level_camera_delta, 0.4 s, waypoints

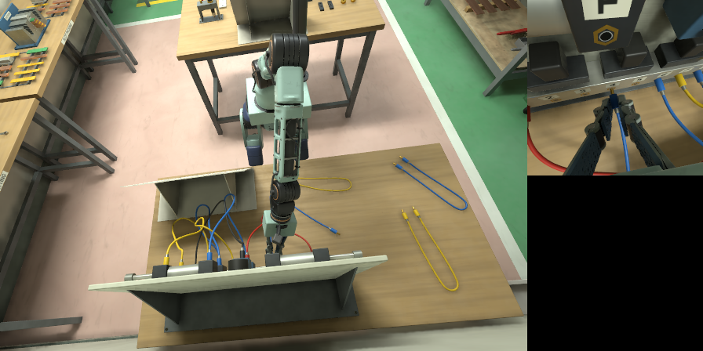R -64 890 141, -19 85 -50, -96 -26 -7, 13. Base. Camera 967, -10 89 45, 99 11 0

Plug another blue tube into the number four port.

R503497478500500500487 B500500500
